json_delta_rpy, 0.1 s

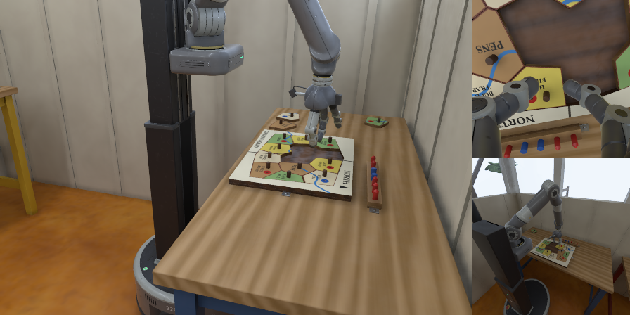R 498 -166 94, 0 3 -100, 26 97 3, 30, tips 0 -28 176, 30 123 159, 0 25 178, -30 125 157. Base. Camera 586 -1352 517, -27 88 -39, 96 29 1

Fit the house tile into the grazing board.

{"arm": {"position": {"x": 5.6, "y": 13.9, "z": 0.0}, "rotation": {"roll": 0.0, "pitch": 0.0, "yaw": -4.0}, "grip": 0.20}}
